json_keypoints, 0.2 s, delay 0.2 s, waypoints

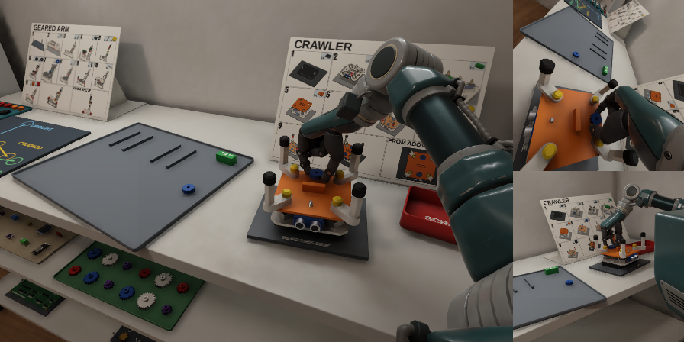R 592 17 80, 0 0 -100, 2 100 0, 11, tips 15 29 124, 15 65 125, 7 44 63, -10 42 56, -22 41 51. Camera 171 -230 377, 62 59 -53, 68 -73 -1
{"arm": {"points": [593.0, 16.2, 199.6, 592.2, 1.1, 79.6, 592.7, 32.1, 79.7], "thumb": [14.7, 28.6, 124.0], "index": [15.4, 65.0, 125.2], "middle": [6.7, 44.3, 63.2], "ring": [-10.5, 42.3, 56.1], "little": [-21.6, 40.9, 51.2]}}

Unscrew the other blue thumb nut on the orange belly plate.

{"arm": {"points": [592.4, 15.9, 202.5, 580.1, 3.5, 82.5, 604.4, 29.6, 82.6], "thumb": [16.6, 25.9, 124.2], "index": [14.9, 68.7, 125.3], "ring": [-9.8, 41.8, 56.2], "little": [-21.1, 40.9, 51.1]}}
